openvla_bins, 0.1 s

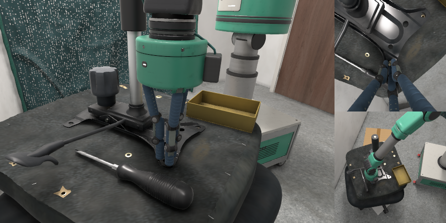R 0 76 373, -3 90 43, 70 -29 66, 11. Camera 829, 3 -90 -43

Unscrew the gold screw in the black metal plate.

128 128 128 129 93 112 1
